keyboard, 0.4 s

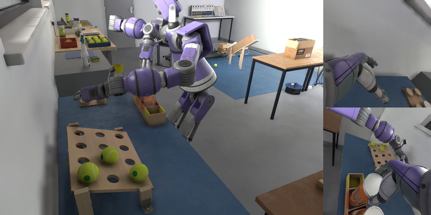R -71 395 1190, 1 100 0, -26 0 -97, 74, tips 15 3 124, 24 92 125, 6 92 125, -10 43 55. L -339 436 954, -32 55 77, 92 0 39, 94, tips 15 8 124, 24 -101 125, 7 -102 125, -10 -40 66. Base. Camera 668, 0 46 89, 100 0 0

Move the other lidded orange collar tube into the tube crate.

R> d1 f41 x15
